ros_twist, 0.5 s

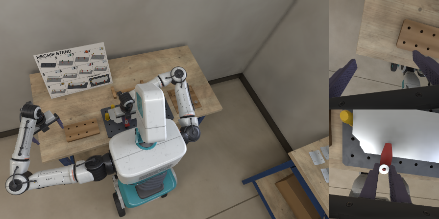R 324 7 91, 0 0 -100, -5 -100 0, 22. L 354 422 169, 1 0 -100, 35 -94 0, 128. Base. Camera -234 197 1328, 39 -32 -87, -40 -90 15

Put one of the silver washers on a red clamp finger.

right_twist: {linear: {x: -0.002, y: -0.003, z: -0.009}, angular: {x: 0.00, y: 0.00, z: 0.00}}
right_gripper: {position: 0.018}
left_twist: {linear: {x: 0.000, y: 0.000, z: 0.000}, angular: {x: 0.00, y: 0.00, z: 0.00}}
left_gripper: {position: 0.128}
cmd_vel: {linear: {x: 0.000, y: 0.000}, angular: {z: 0.000}}
